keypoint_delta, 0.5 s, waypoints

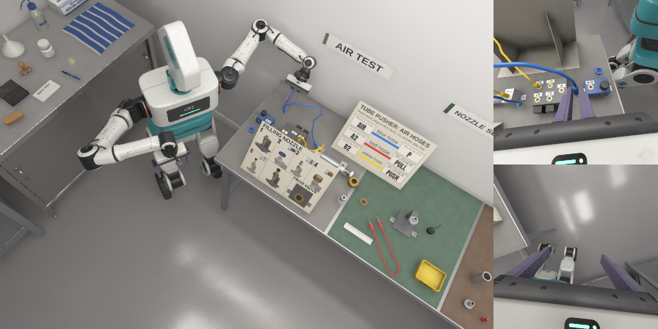R -209 1531 714, 0 100 0, -90 0 -45, 128. L 327 1586 1104, -37 75 -55, -83 0 55, 14. Base. Camera 2592, 7 90 44, 100 -8 0

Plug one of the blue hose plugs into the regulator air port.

R500500500 L462517492467482515436481522 B500500500
